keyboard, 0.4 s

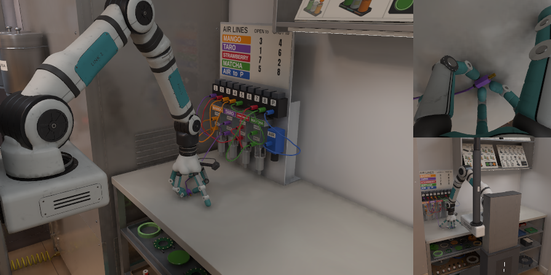R -64 593 1155, 0 100 0, -96 0 -29, 27, tips 0 -22 132, 113 -36 129, 12 18 132, -13 17 132, -113 -37 129. Base. Camera 594, 0 32 95, 100 0 0

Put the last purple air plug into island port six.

> x15 thumb 0 7 0 middle -4 -5 0 ring 4 -5 0
